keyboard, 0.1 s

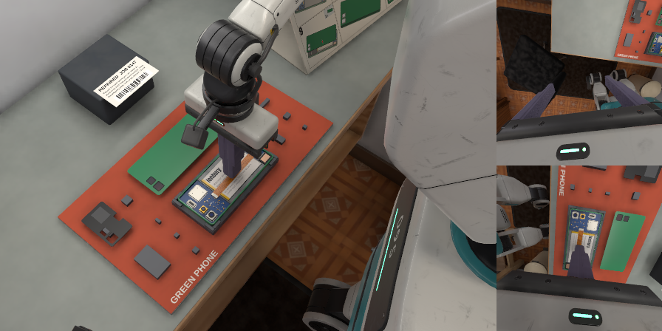R -14 659 388, 0 100 0, -79 0 61, 0. L -135 474 -5, 0 100 0, 37 0 93, 128. Camera 709, 2 86 51, 100 -2 0

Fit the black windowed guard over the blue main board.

R> a14 r1 s7 z40
